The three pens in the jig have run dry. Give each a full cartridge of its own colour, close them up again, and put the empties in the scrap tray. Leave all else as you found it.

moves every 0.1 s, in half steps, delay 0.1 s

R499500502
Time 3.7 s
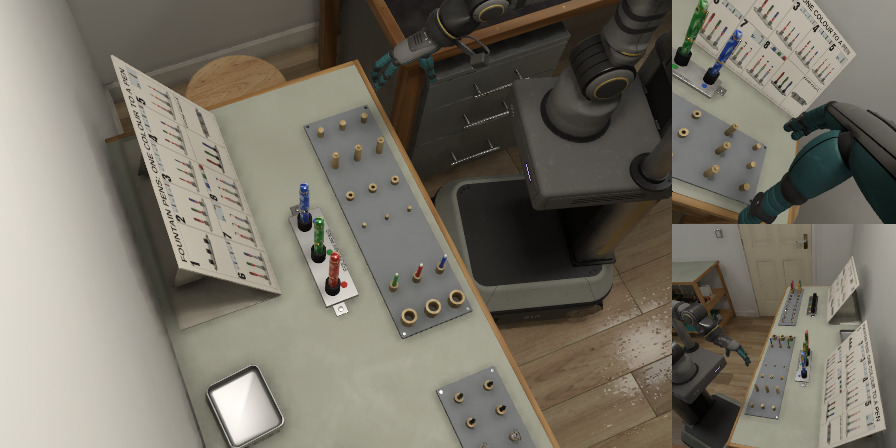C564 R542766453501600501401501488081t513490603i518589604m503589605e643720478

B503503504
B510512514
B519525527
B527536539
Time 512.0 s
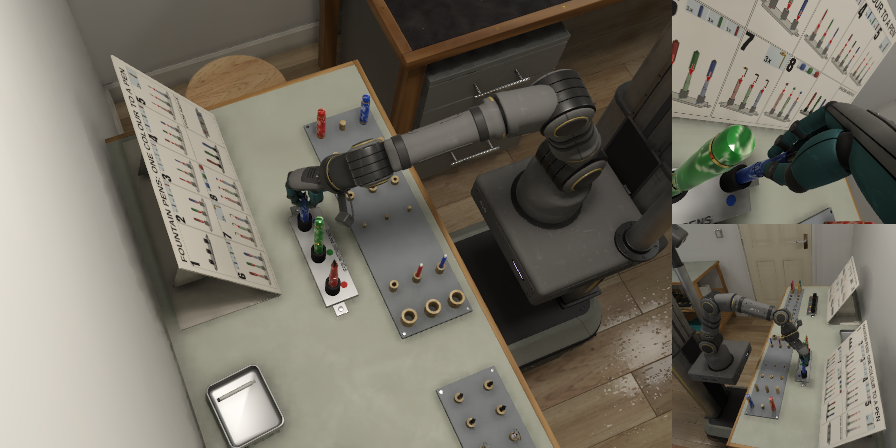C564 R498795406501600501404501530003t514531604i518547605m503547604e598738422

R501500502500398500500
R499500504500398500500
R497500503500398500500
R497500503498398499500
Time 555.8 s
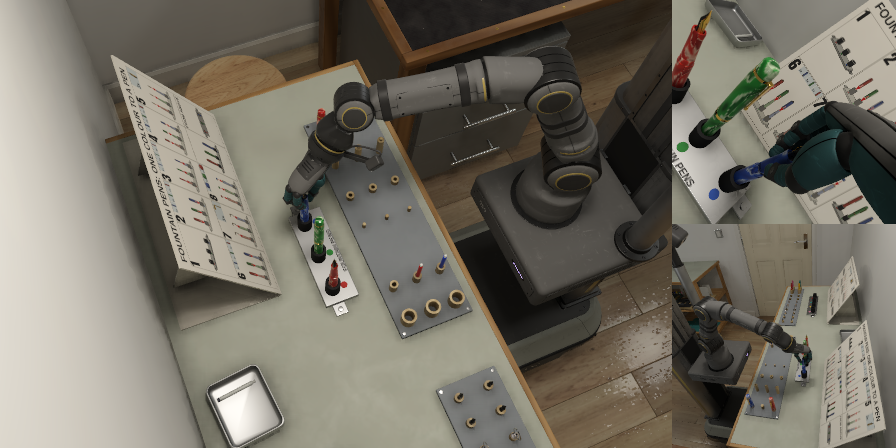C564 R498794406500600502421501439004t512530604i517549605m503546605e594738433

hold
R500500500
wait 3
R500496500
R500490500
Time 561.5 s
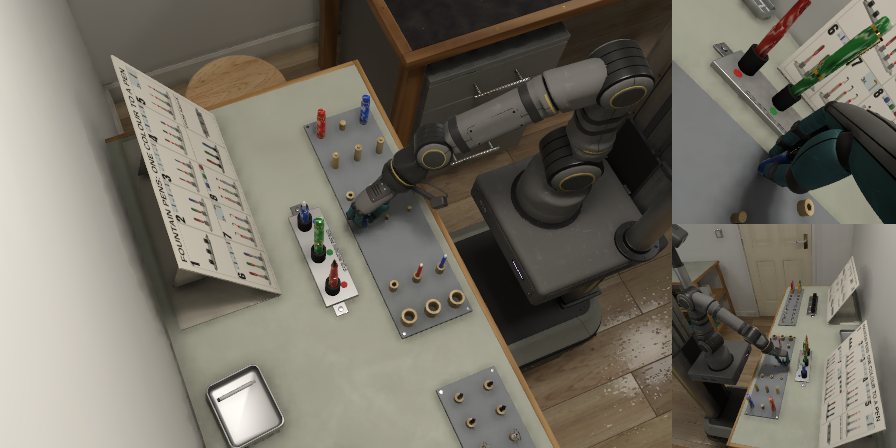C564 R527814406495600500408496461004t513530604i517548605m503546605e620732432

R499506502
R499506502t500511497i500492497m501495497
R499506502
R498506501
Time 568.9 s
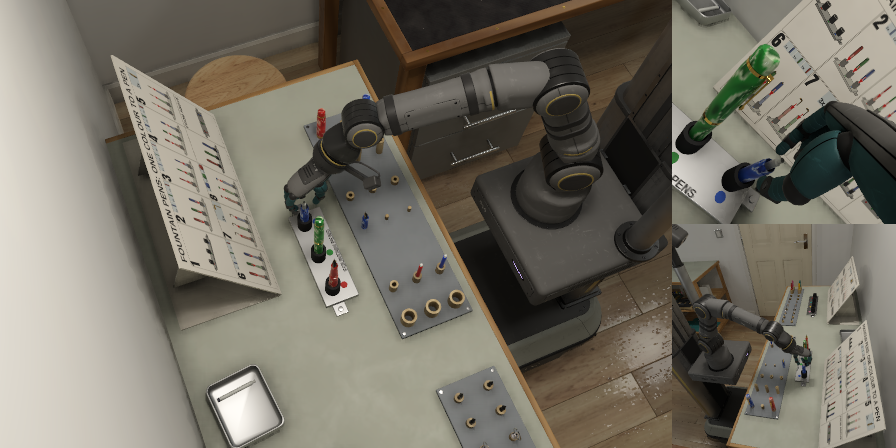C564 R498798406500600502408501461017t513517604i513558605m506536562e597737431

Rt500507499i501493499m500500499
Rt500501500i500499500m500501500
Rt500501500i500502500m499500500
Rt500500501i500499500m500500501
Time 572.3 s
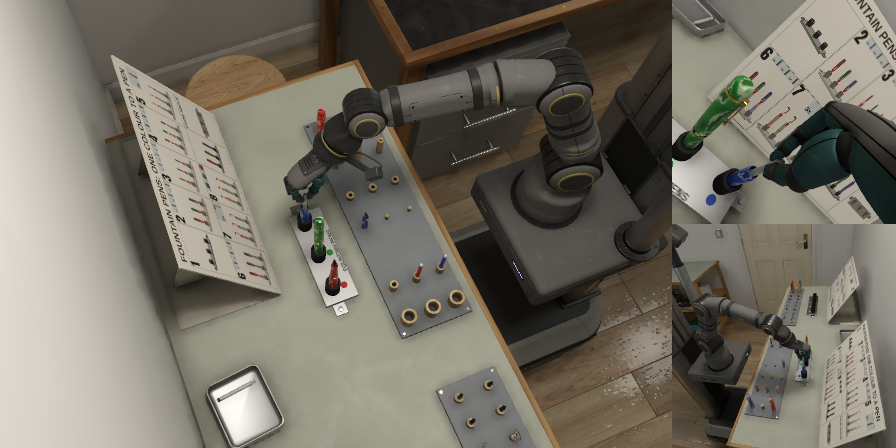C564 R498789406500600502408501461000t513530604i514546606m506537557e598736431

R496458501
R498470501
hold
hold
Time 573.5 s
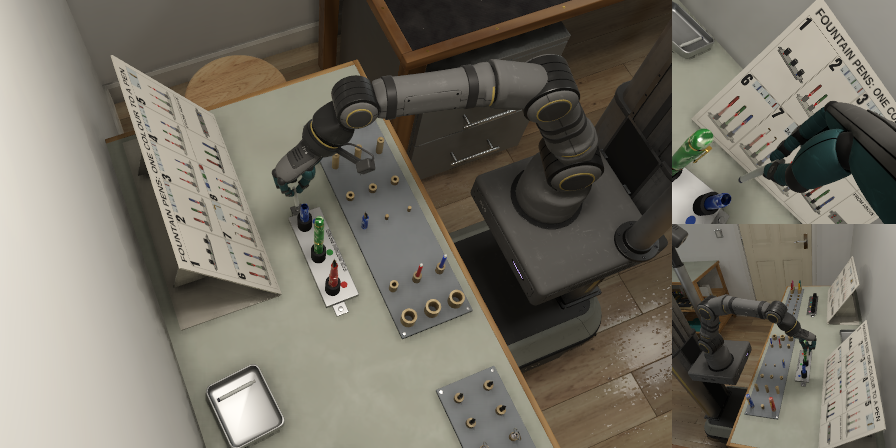C564 R493776401500600502408501461000t513531604i514546606m506537557e593739429

R502486419
R512492412
R520498408
R520500408498500501500
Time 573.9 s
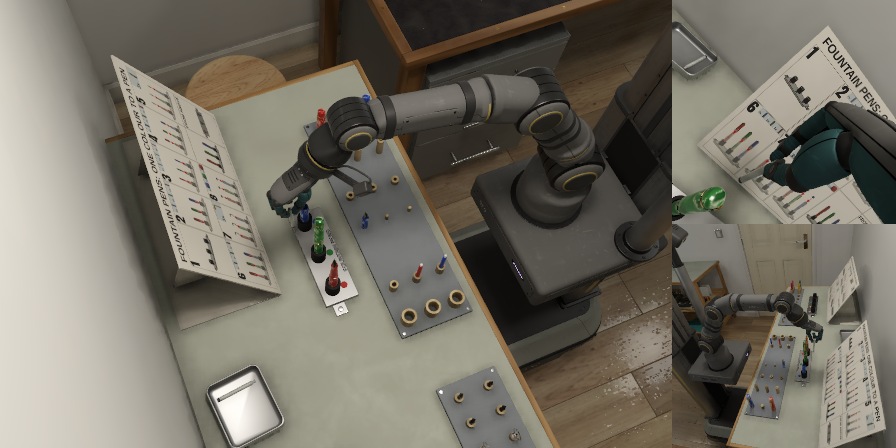C564 R493774389500600502408501461000t513531604i514546606m506537557e589741425

R519502410496500505500
R519504412495500511500
R519506410493500515500
R520510408492500519500
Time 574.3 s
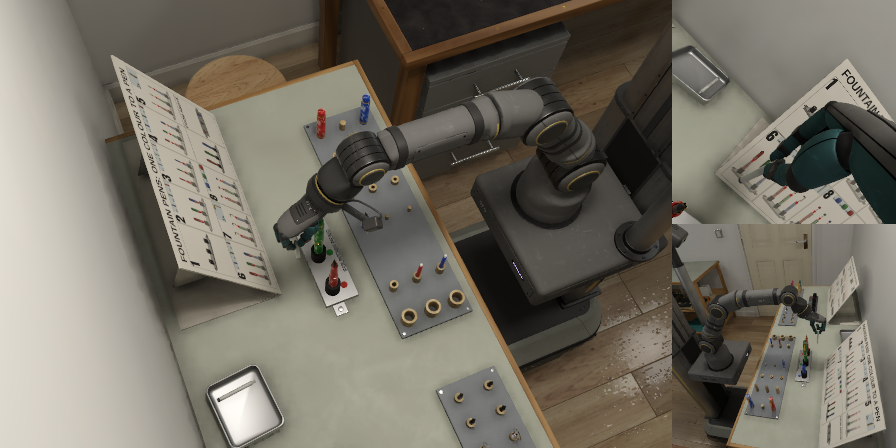C564 R496774374497600500408497462000t513531604i514546606m506537557e590742421

R520510408492500519500
R518510407492500519500
R514510408492500519500
R505512408490500520500
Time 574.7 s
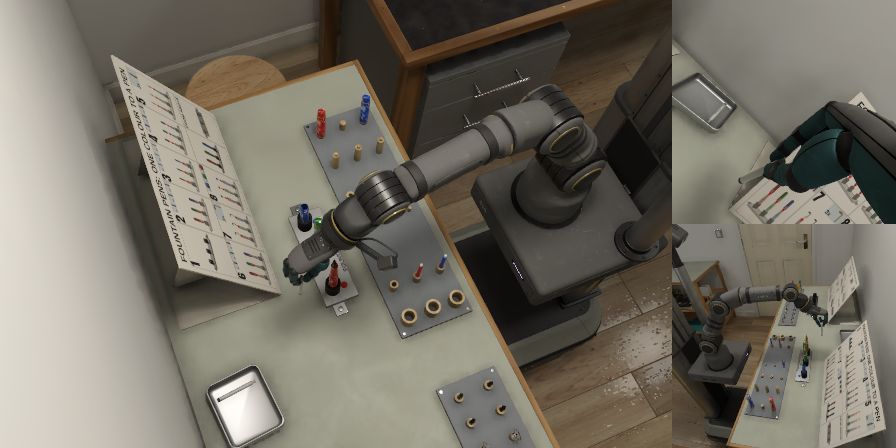C564 R499776360487599497408487462000t513531604i514546606m506537557e593741417

R491520412488498526500
R481528417487498529500
R471534424486500533500
R466538427485500535500
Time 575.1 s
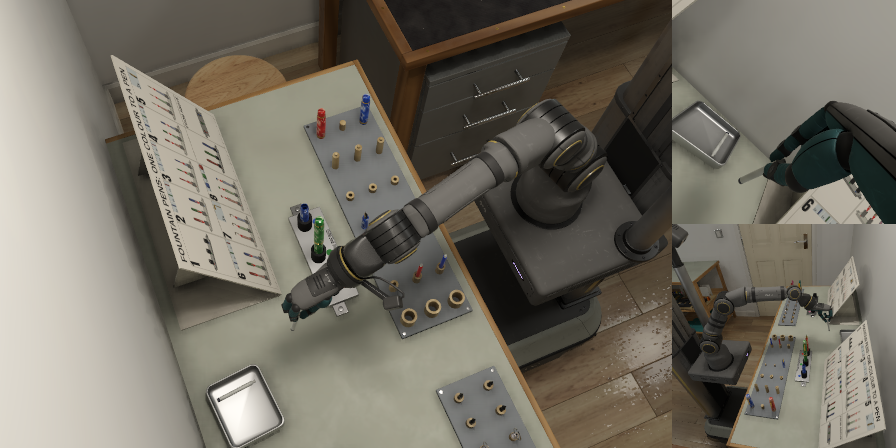C564 R497779346474596491411472463000t513531604i514546606m506537557e593743411

R462542428484500537500t502504499i501495498
R460546427484498537500t502505499i501494498
R458548431484498537500t502506499m500500499
R459550435484498537500t501507498i500494497
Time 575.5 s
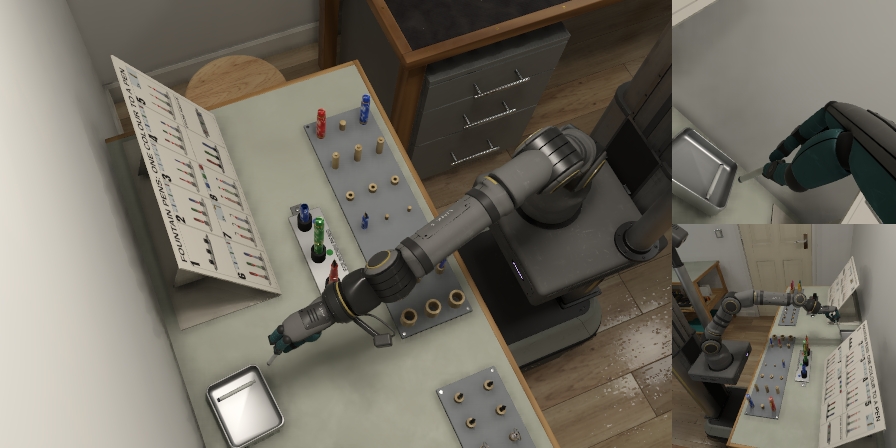C564 R490786334456588483418453466000t514531604i514545605m506537557e593748402

R459554443486498533500m500501498
R456556451486498531500t499505498i500496498
R458560460489500528500i501496499
R508486509502500494500
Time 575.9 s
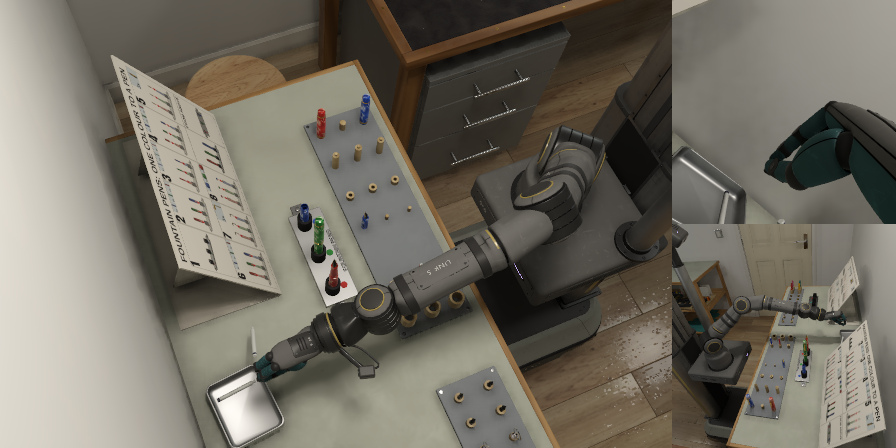C564 R483795326442578477427438470000t514534604i514543604m506538555e595761386

hold
Rt500504499
hold
hold
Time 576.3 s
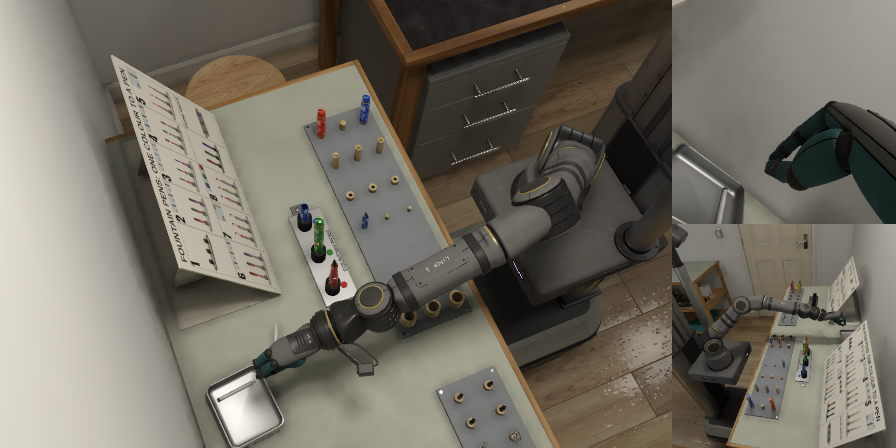C564 R484793327445581478425441470000t513534604i515543605m506538554e595760387

Rt499501501i499499501m500499508
Rt499502501
Ri500499500
Rt500503499i500497499
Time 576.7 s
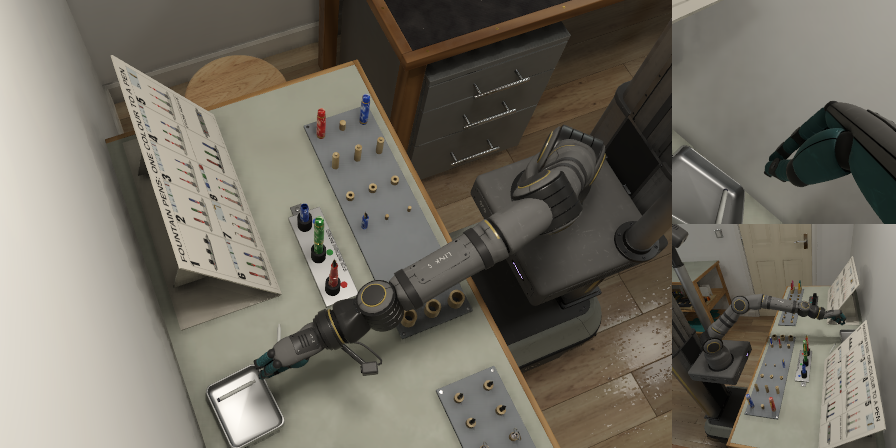C564 R485793327446581478425442469000t513533605i514544606m506536561e595758389

R499500502t500499500i500503501
Rt500486502i499518503
Rt500475502i498531501
Rt501468500i499539497
Rt500468497i500528496
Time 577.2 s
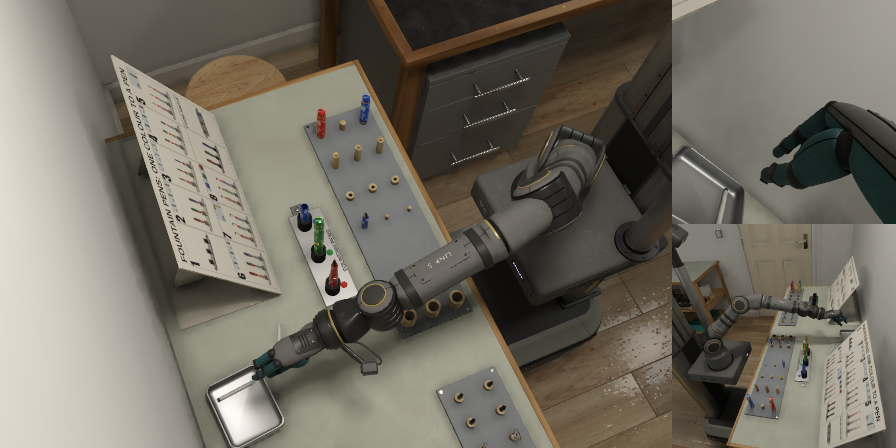C564 R485793327446581478425442469014t513522607i513560608m506537562e595758389

Rt500477496i501517496
hold
hold
R500504508501504496500t500503501i500498501
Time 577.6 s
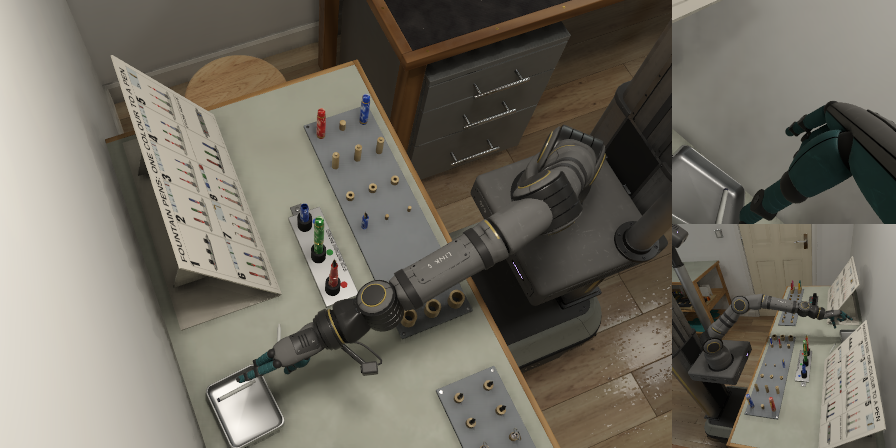C564 R485793327446581478425442469058t513491604i513587605m506537562e595758389

R500510513504506489500t500508500i500493498
R502518521506510481500t500511496i500488491
R503522530508514473500t500512491i500488488
R504526535509516469500t500512487i500490488
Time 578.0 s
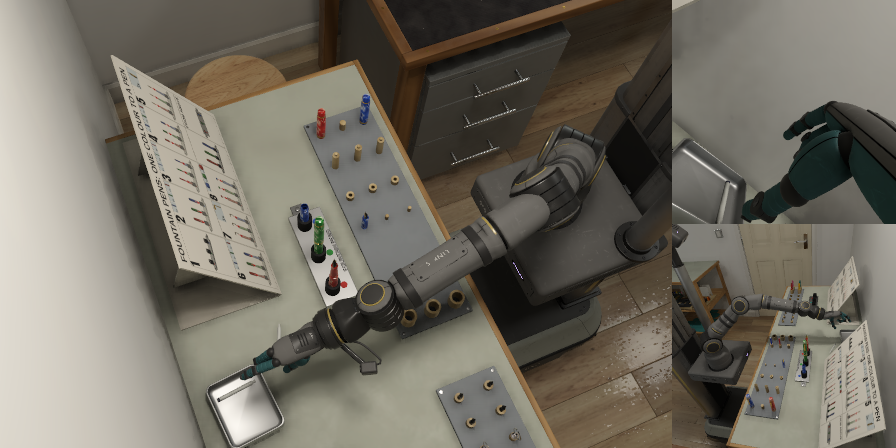C564 R485794329449584481422445471046t513498604i513577603m506537562e593757391

R505528537509518465500t500511490i500490494
R503528539509518465500t501511494i501490498
R503530539509518463500t501510498i501489500
R503530539509518463500t501510499i501495500
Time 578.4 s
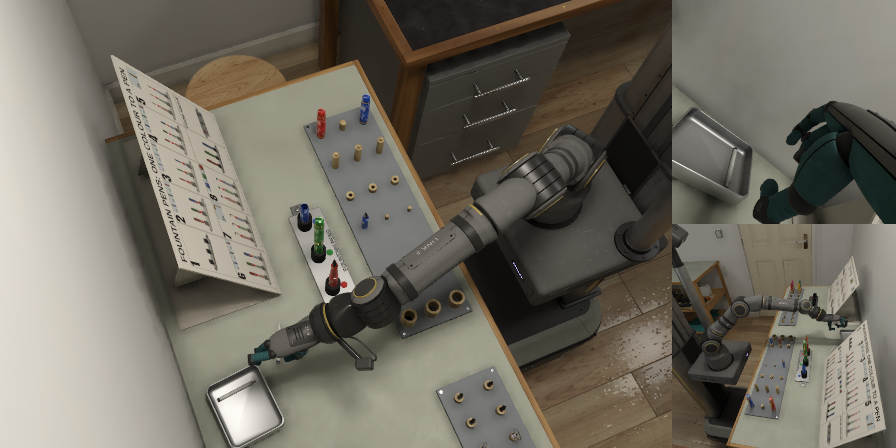C564 R486799334462592489411461476025t513513591i513564592m506537562e588756396

R505532537511518464500t500505500i500499500
R505534539509518465500t499498500i500498499m500500499
R504538541508520467500t499495500i500498500m499500500
R502544542506522466500t500501500
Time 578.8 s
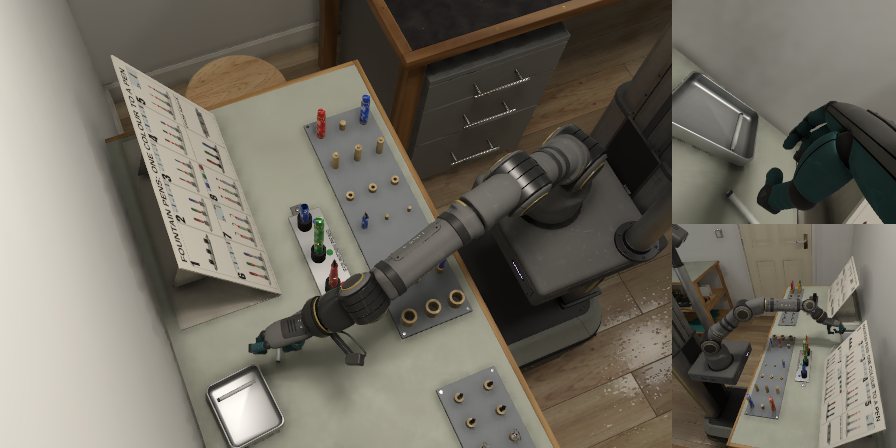C564 R487804340480598497403480484015t514520591i514558592m506537562e583759397

R504550541504522468500t501504500i500499500
R502550534503518476500
R503546524501512484500t500501499i500498499m501500500
R502536513t500502499i501496499m501500498
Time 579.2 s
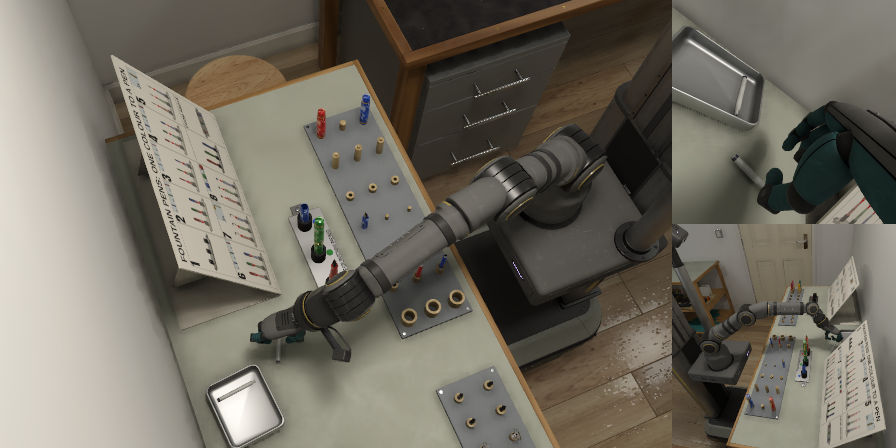C564 R489812346497600501400497495013t514521591i514556592m505537562e579764398

R502528507t500499500i500499500m501500500
Rt500502499i500498499m500500499
R501508502t500501500i499502500m500500501
hold
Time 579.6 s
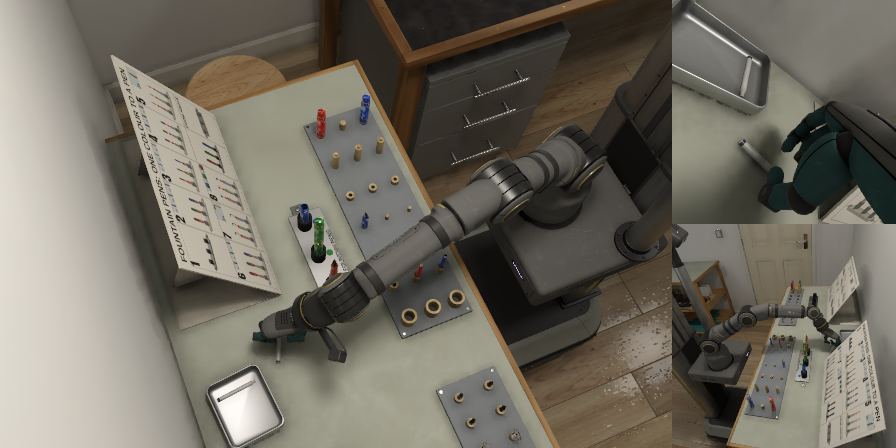C564 R489817348501600502400501498011t514522590i515554591m506537561e578765398

hold
Ri500501501
hold
R498500501
R493506502t500502500i500497499
R491514501t501500500i500499499
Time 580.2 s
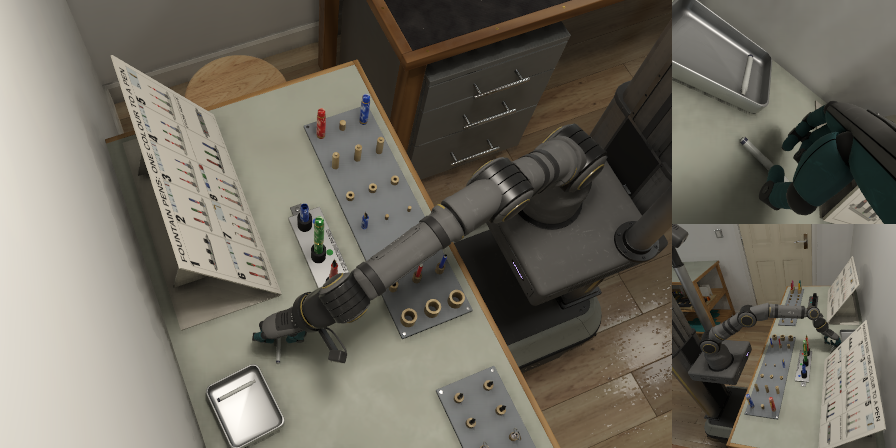C564 R489817348501600502400501498010t514523590i514556592m506537562e578765398

R493522502i500499500
R498524501
R499518502
hold
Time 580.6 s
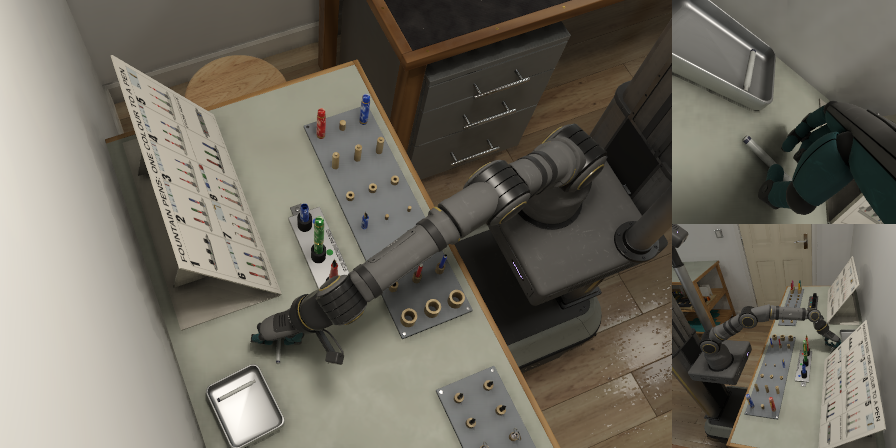C564 R488821348501600502400501498010t515523590i514555592m506537562e577766397

hold
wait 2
R499500502
R499502502
R499504502
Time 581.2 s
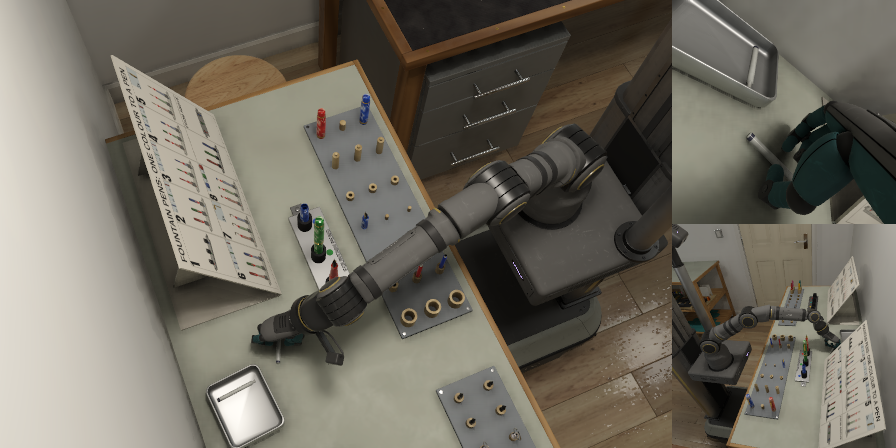C564 R488822348501600502400501498010t515523590i514555592m506537562e577767397

R498506501
R498506501
R498506501
R499506502
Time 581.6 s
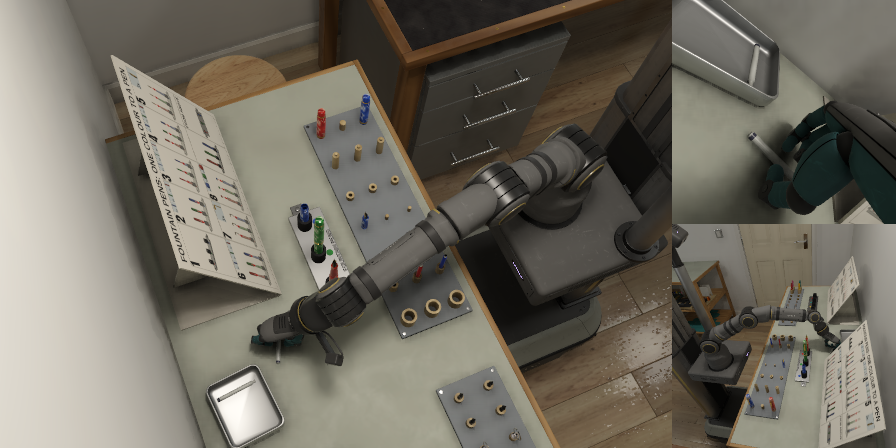C564 R488823348501600502400501498010t515523590i514555592m506537562e577767397

R500506500
hold
R502506501
R501506502
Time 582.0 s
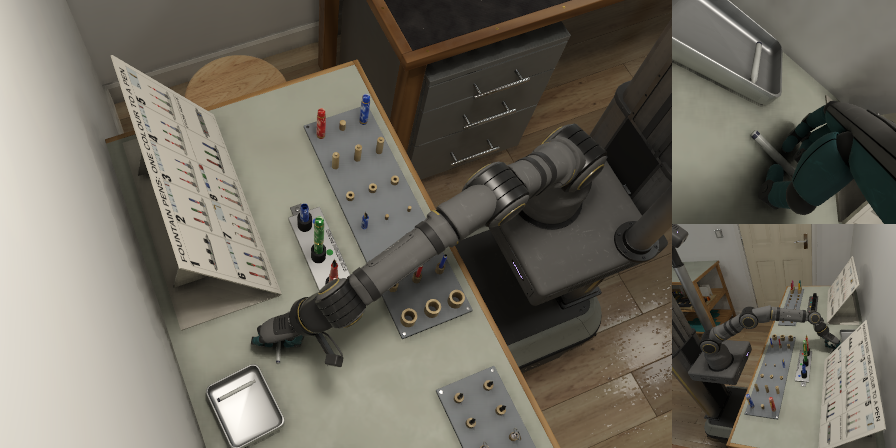C564 R488824348501600502400501498010t515523590i514555592m506537562e577767397

R501506502
R499498502
R499498502
hold
Ri500501500
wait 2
Rt500501500i500499500
Rt500505500i501496500
hold
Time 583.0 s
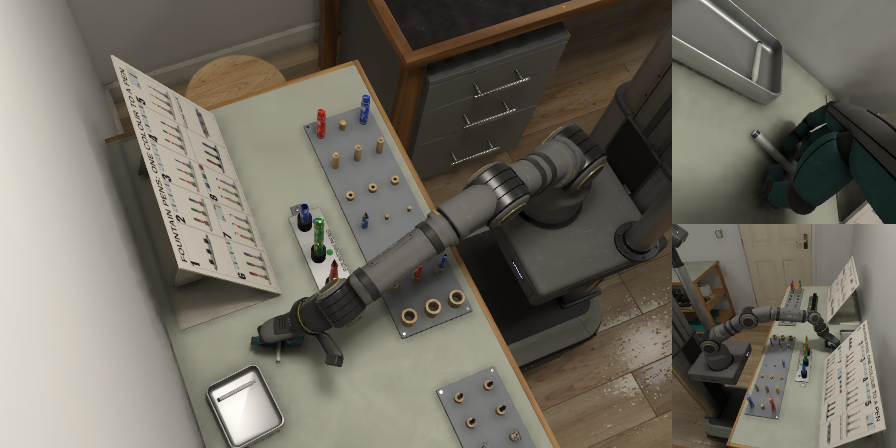C564 R488824348501600502400501498010t515523590i515555591m506537562e577767397

Ri500495500
Ri500496500
Ri500496500
Rt500501500i501495500
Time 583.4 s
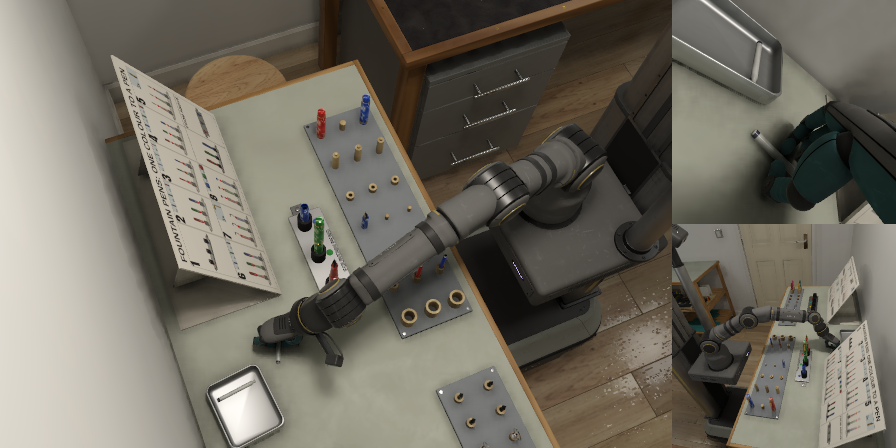C564 R488824348501600502400501498002t515528590i515550591m506537562e577767397

Rt500503500
Rt500504500i501495500
Rt500499500i499500500
R499502502t500501499i500498499m500500499
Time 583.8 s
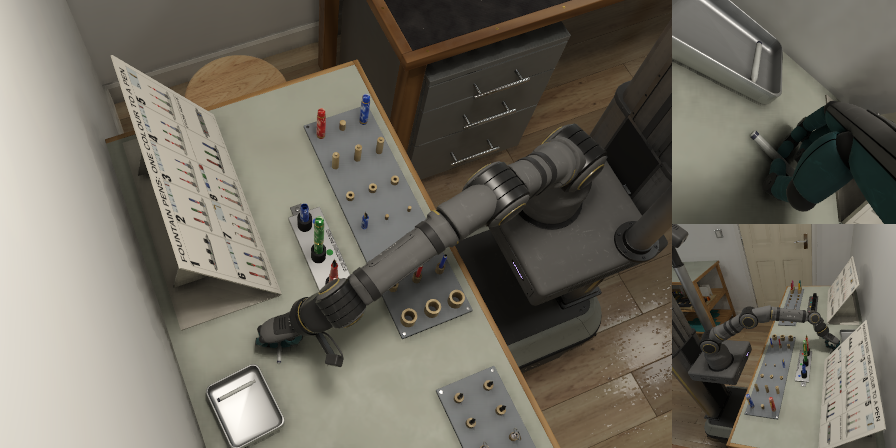C564 R488824348501600502400501498000t515530591i516546592m506537562e577767397

Rt500502498i500498498m500500497
Rt500503498i501497498
Rt500503499m500500497
Rm500500497
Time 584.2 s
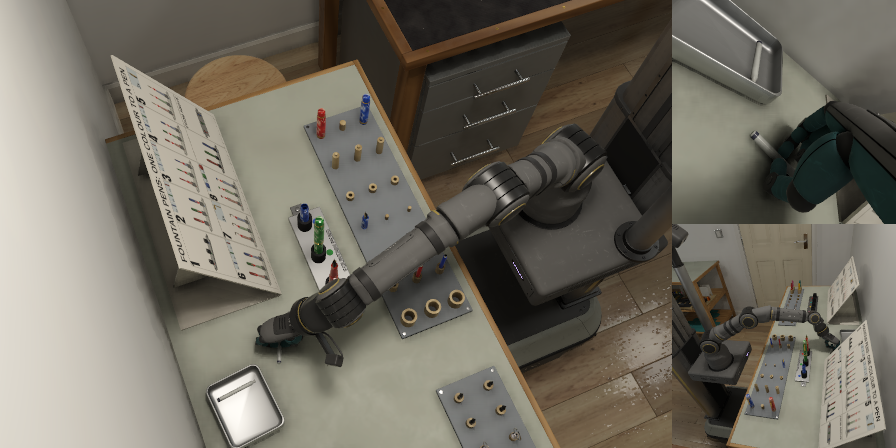C564 R488824348501600502400501498000t515530590i516545591m506537560e577767397

R500502500
Rm500500498
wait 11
R500496500
R500494500
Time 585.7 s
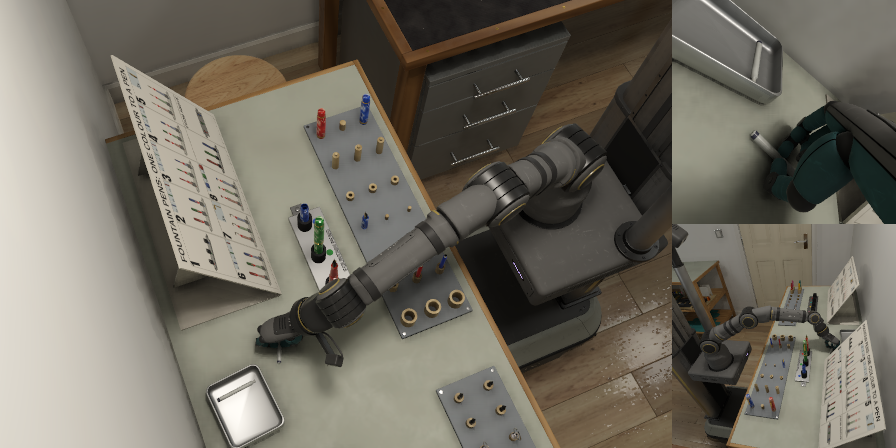C564 R488824348501600501400501498000t515530590i516545591m506537556e577767397

R498488499
R498480501
R499476502
R499474502
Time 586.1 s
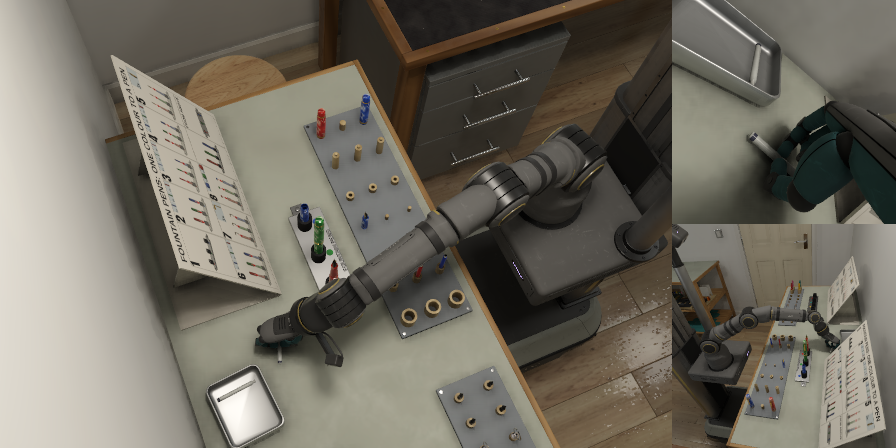C564 R488823348501600502400501498000t515530590i516545591m506537556e577767397

R500472500
R500470500
R500470500499496504500
R500472500500492508500
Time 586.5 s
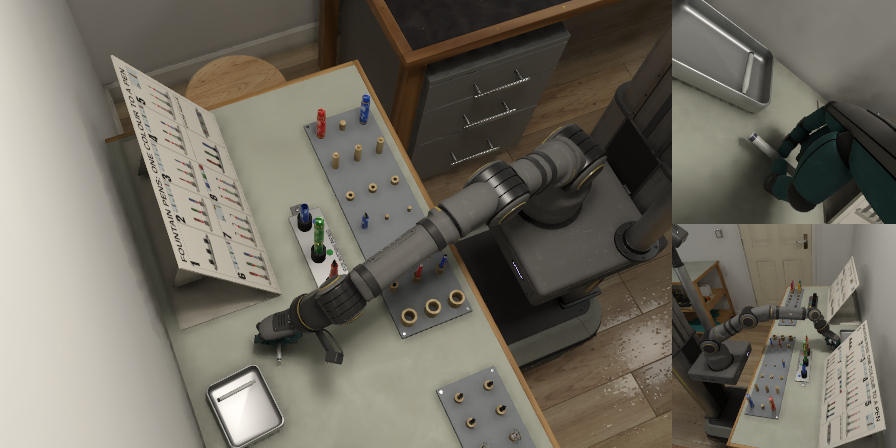C564 R488818348501600502400501498000t515530590i516545591m506537556e577767397

R496474493498484514500
R493476481497478518500
R487482469494474521500
R484488457494472521500
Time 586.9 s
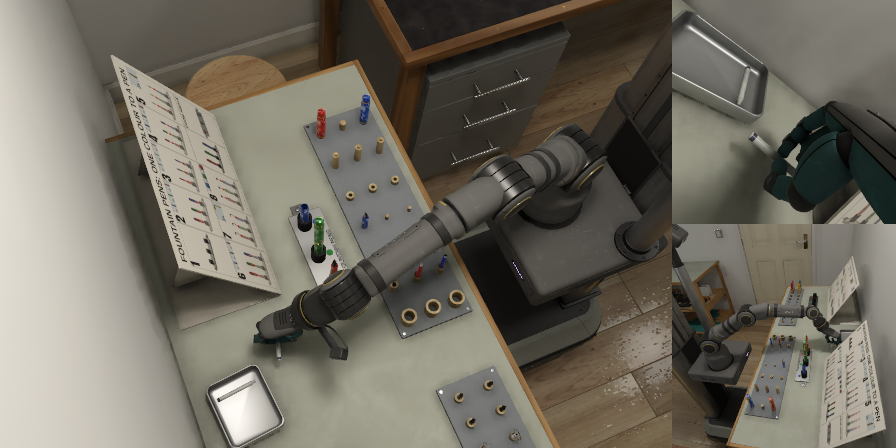C564 R487814347495600501401495491000t515530590i516545591m506537556e579763398

R481492446492470520500
R480494442492470520500
R480496442494470521500
R480496444494470521500
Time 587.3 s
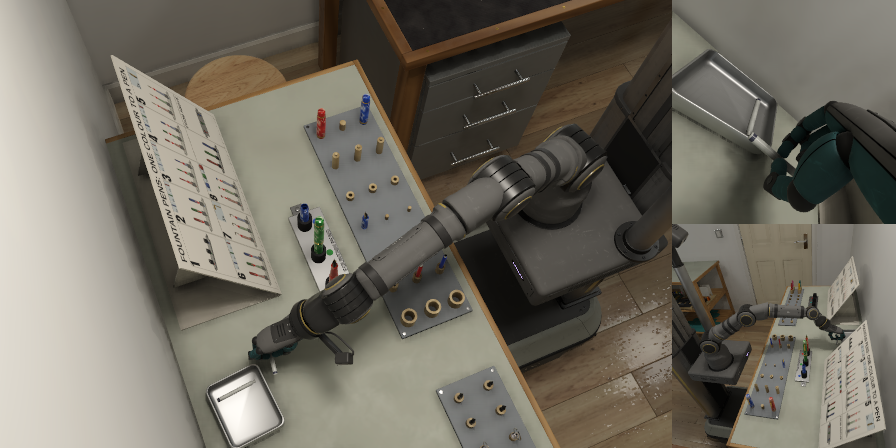C564 R484813339484599495404483476000t515530590i516545591m506537556e578764398

R480496444494470521500
R480496444492470520500
R480498442492468520500
R480502442490470520500
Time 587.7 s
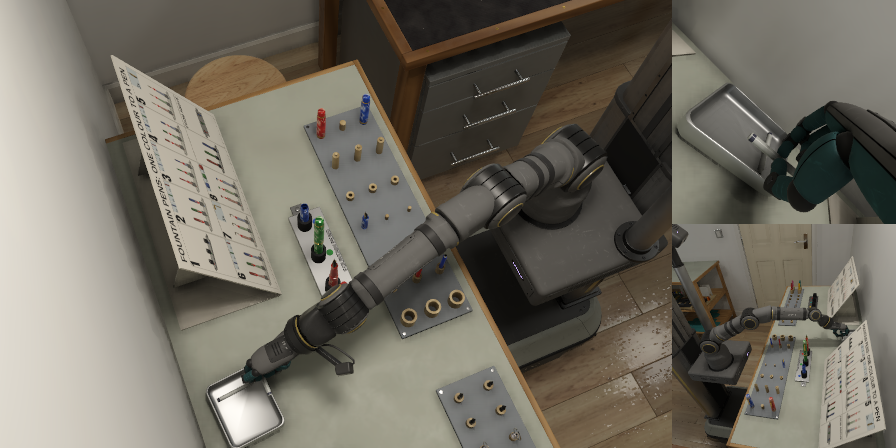C564 R481812330475596489412472462000t515530590i516545591m506537556e576769397

R480506444490470520500
R480510450488472519500
R481514461488476517500
R483516474490482514500
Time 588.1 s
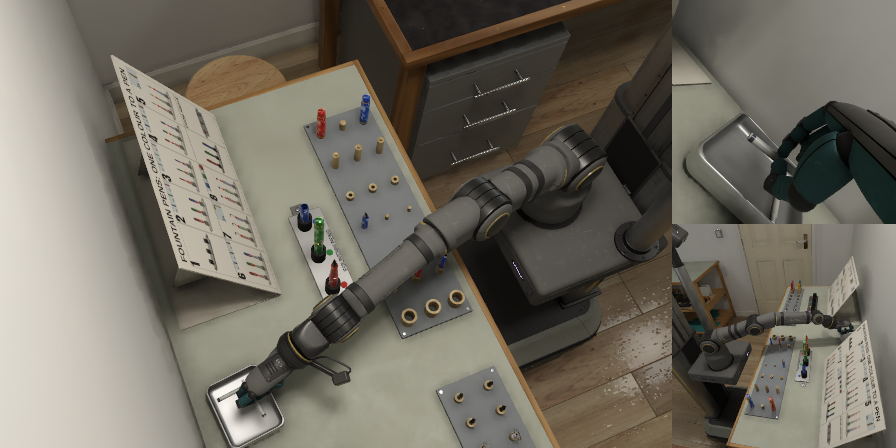C564 R478813320467592479423461449000t515530590i516545591m506537556e572780395

R487518488
R490516497
hold
hold
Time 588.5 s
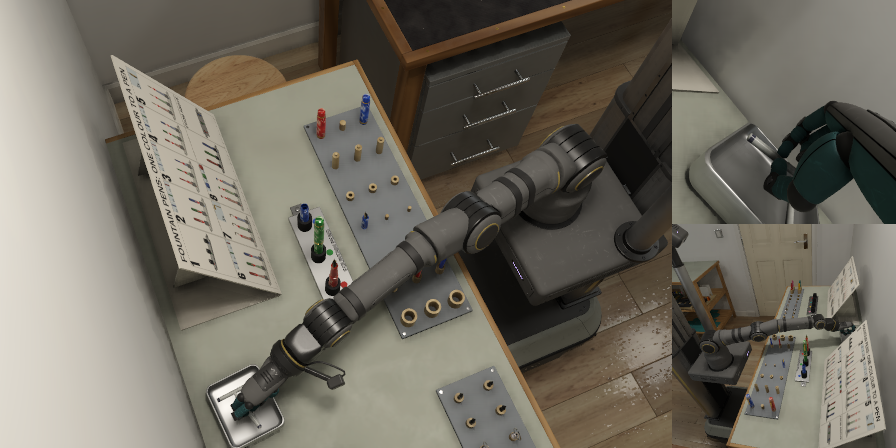C564 R475816316464589473429455445000t515530590i516545591m506537556e570790394

hold
hold
R499500502
R499504502t502503499i500497499
R499508502
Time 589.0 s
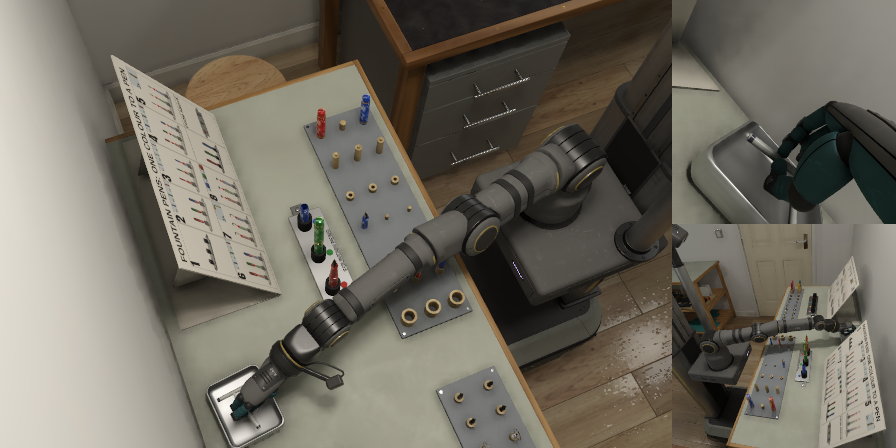C564 R475816316464589473430455445000t515530590i516545591m506537556e570791394

R498510501
R497512503e497502503
R497512503
R496512505
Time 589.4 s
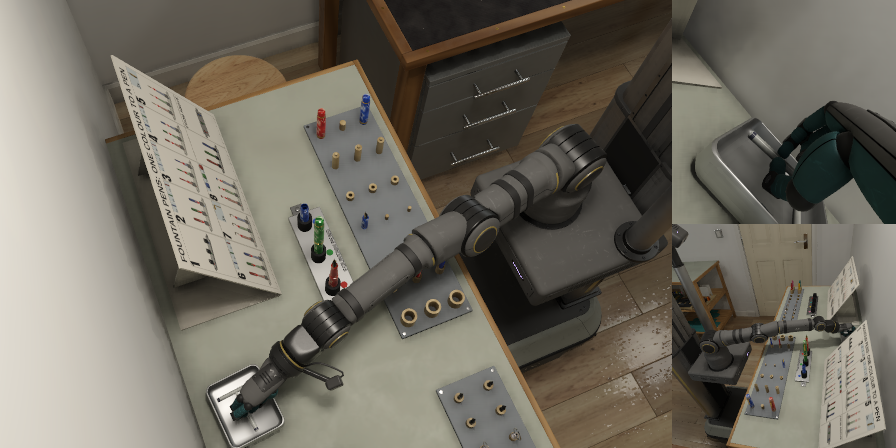C564 R475818316464589473430455445000t516530590i516545591m506537556e570792394

hold
hold
hold
R500500500
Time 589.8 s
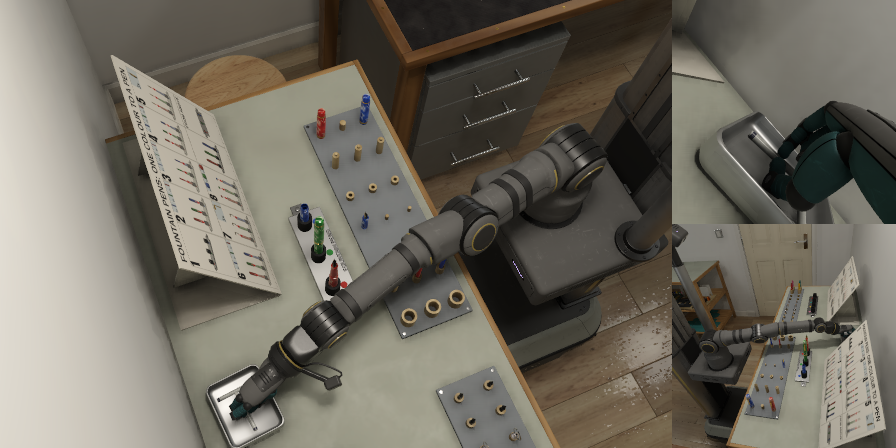C564 R474820317464589473430455445000t516530590i516545591m506537556e570792394

hold
hold
hold
R499498502t499502499i500498499
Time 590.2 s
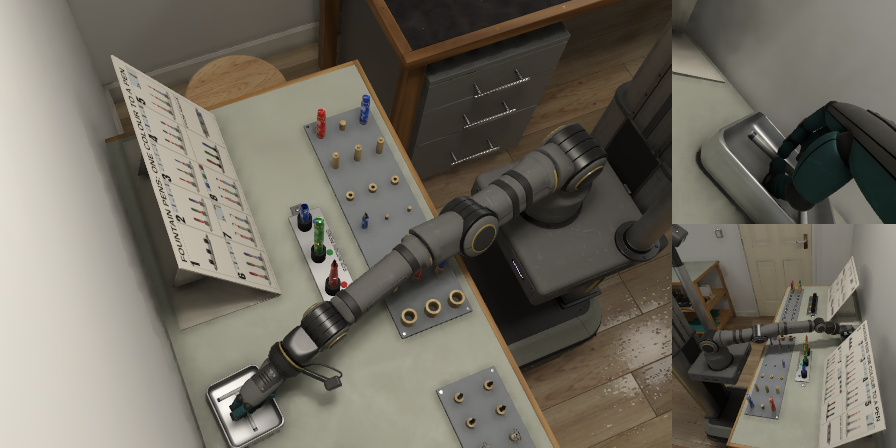C564 R474820317464589473430455445000t516530590i516545591m506537556e570793394

Rt500501500i500499500e496490507
Rt500499500i500501500
Rt501498500
Ri500502500
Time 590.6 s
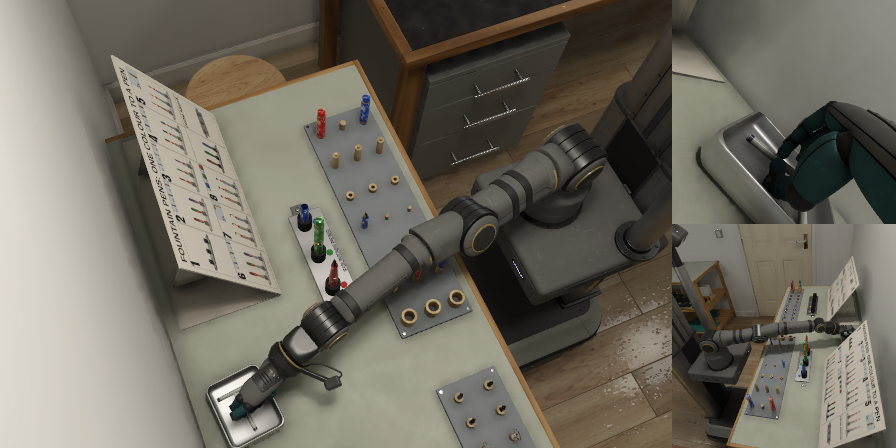C564 R474820317464589473430455445000t516529590i516545592m506537556e570793394

Rt500495500i499507500m500500502
Rt499492501i499510500m500500504
Rt498495500m500500505
hold
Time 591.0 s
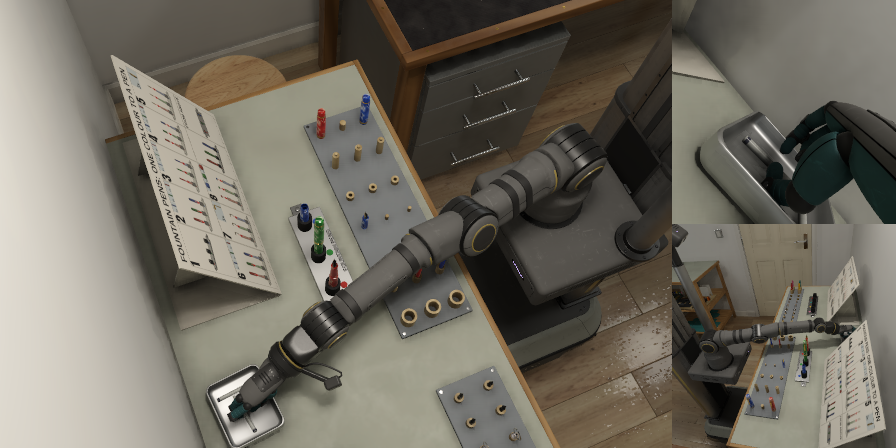C564 R474820317464589473430455446009t516524591i515553592m506536559e570792394

hold
Rt499499500m499500501
hold
Rm500500501
Rt499498501
hold
R501492502
R503480505
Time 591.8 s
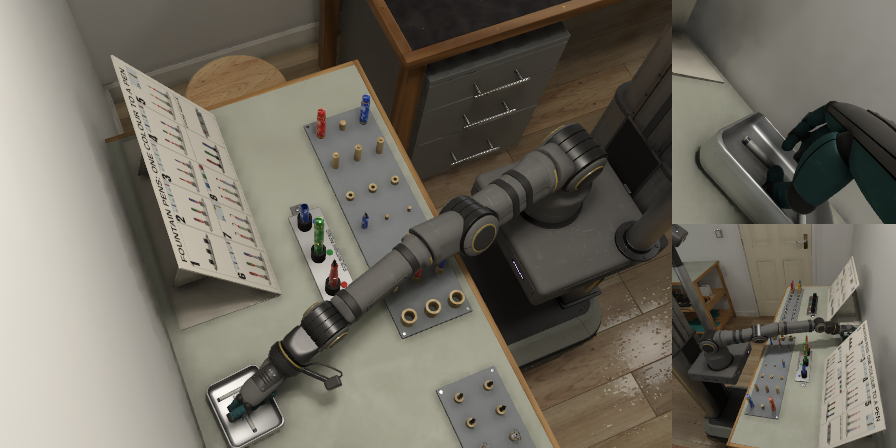C564 R474820317464589473429455445011t514523590i515556592m505537562e570792394

R510464509500502500500
R516450515501504498500
R522444523504508495500t500501500
R525444527504510493500
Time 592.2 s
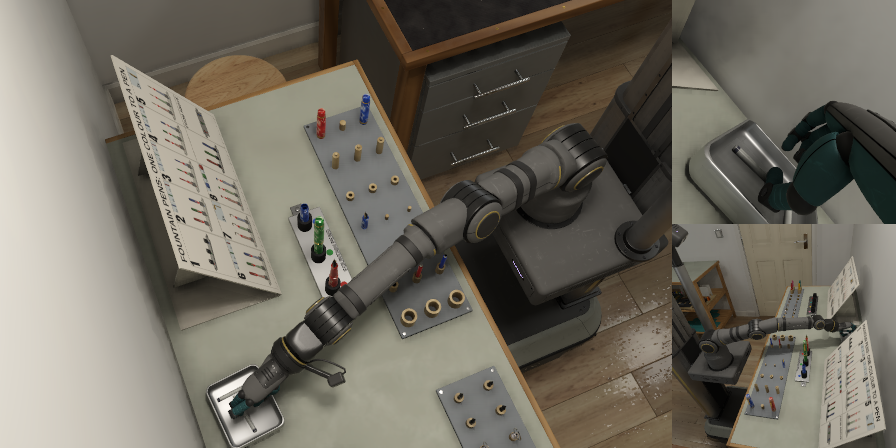C564 R476814318464589473429455446012t514522591i515556592m505537562e569783397

R525450527504510493500
R523458522504510493500
R518468516504508495500
R513476512
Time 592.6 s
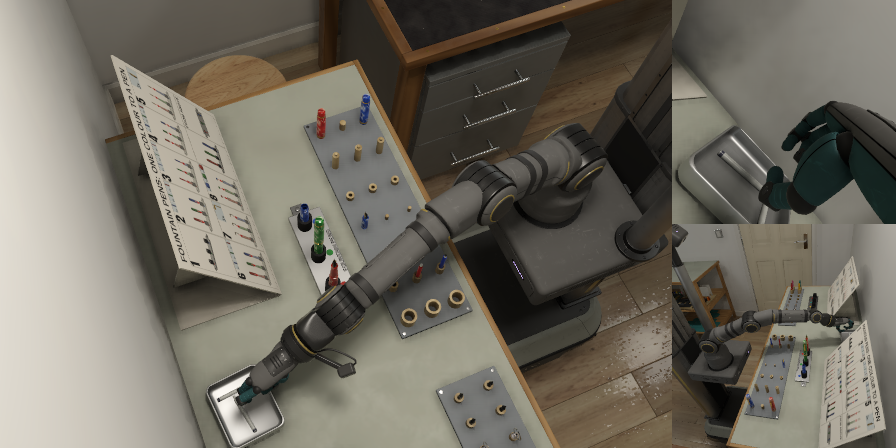C564 R480807322466591477424459449011t514522591i515556592m505537562e573771399

hold
R503492505502502499500
hold
hold
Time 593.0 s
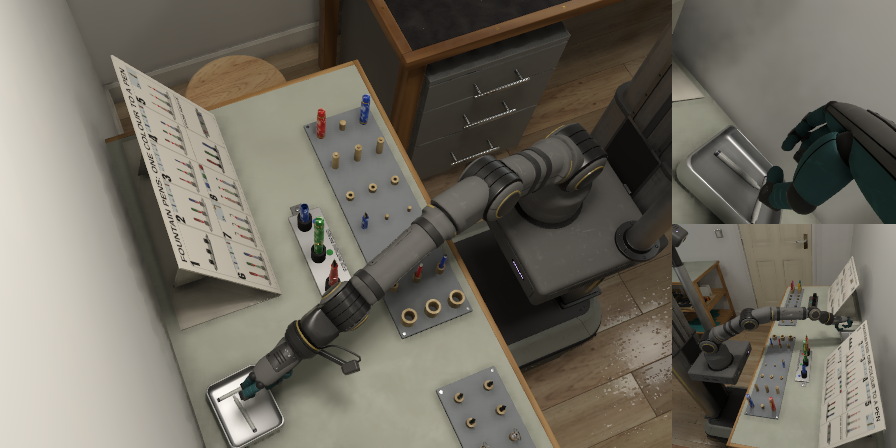C564 R481805323466592479423460450011t514522591i515556592m505537562e574767400

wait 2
Rt500499501i499502502
Rt501494506i498508508
Rt500483513i498520513
Rt501474512i499526510
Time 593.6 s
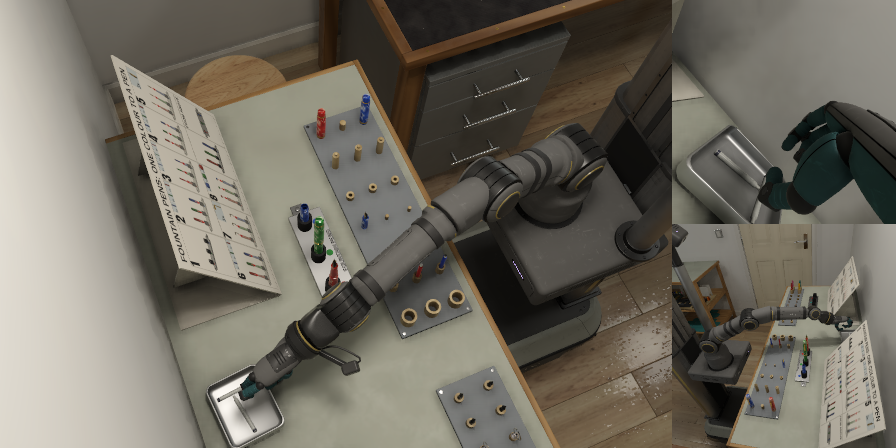C564 R481805323466592480423461450014t514521593i514559595m505537562e574767399

Rt499475506i500521504
Ri501512499
Rt498492498
hold
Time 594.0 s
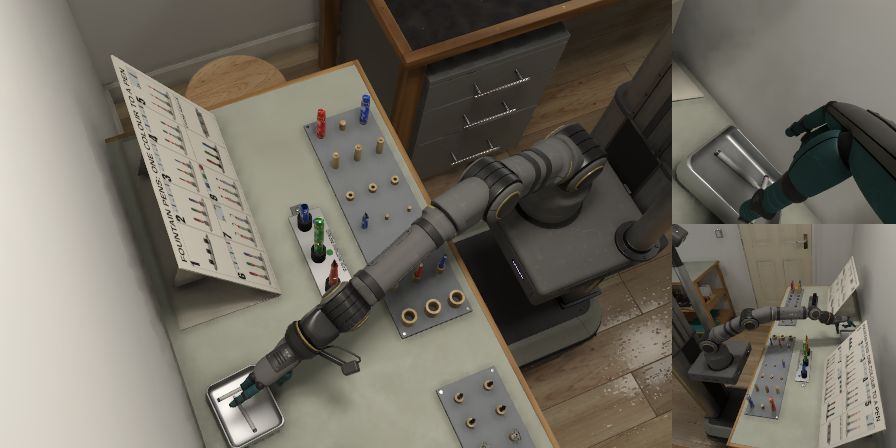C564 R481805323466592480423461450056t514493604i513587605m505537562e574767399

hold
R512490508500502500500t500509501i500495501
R526480518501504498500t500515501i500489501
R546466535501508496500t500515501i500488501
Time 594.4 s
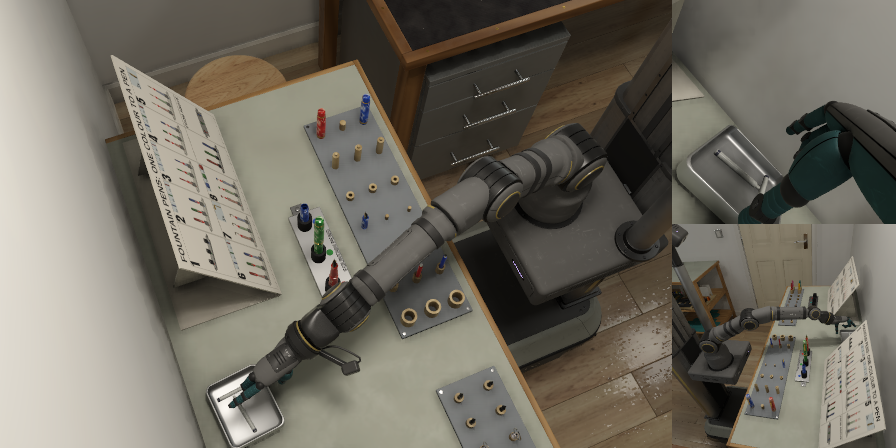C564 R481805323466592480423461450058t513492604i513587604m505537562e575767399

R558456549501512496500t500512500i500487500
R568450556502514494500t500512500i500488500
R574446558502514494500t500513500i500488500
R576444559504514495500t500511500i500488500
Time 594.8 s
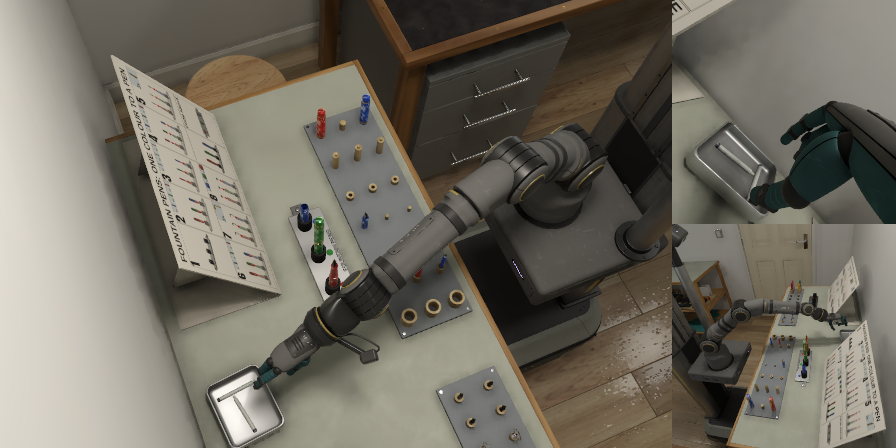C564 R489799329467593482420462454032t513509605i513570605m505537562e583754403

R576444559504514493500t500501500i500498500
R574446558504516493500t500504499i500495499m500500498
R574450558505514491500t500502500i500497500m499500500
R576462561507510485500t500501500i500498500
